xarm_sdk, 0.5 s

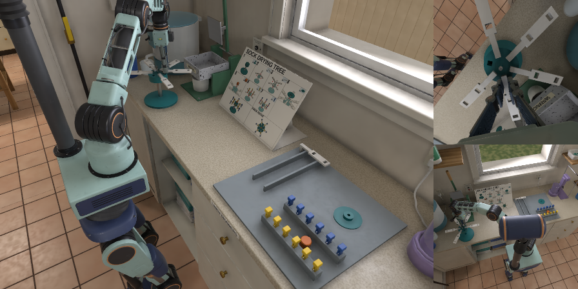R 423 503 179, 0 0 -100, 53 85 0, 13. Base. Camera -46 -767 793, 39 67 -63, 86 -51 0
arm.set_servo_cartesian([423.2, 503.1, 178.6, 179.9, 0.0, 148.1])
arm.set_gripper_position(79)
base.move(0.0, 0.0, 0.0)

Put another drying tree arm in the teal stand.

arm.set_servo_cartesian([423.4, 503.1, 169.6, 180.4, 0.0, 148.2])
arm.set_gripper_position(0)
base.move(0.0, 0.1, 0.0)
